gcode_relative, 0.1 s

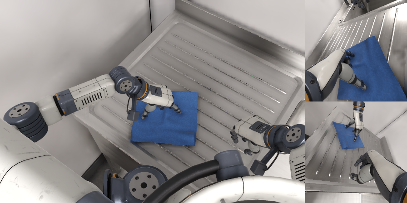R 215 -453 83, -1 -1 -100, 88 48 -1, 14, tips 15 26 124, 15 67 126, 6 43 74, -10 40 66, -21 39 59. L 386 -251 13, -1 1 -100, -1 100 1, 73, tips 15 13 123, 15 -107 123, 6 -43 74, -10 -40 66, -22 -39 59. Camera -58 -207 846, 51 -2 -86, -13 -99 -5

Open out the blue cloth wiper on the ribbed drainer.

T1 G91 G1 X0.0 Y0.0 Z0.0 A0.0 B0.0 C0.0 S14.1
T2 G91 G1 X3.7 Y4.1 Z-0.2 A0.1 B0.2 C-2.1 S71.5
T2 M100 (index) -0.2 1.5 -0.1
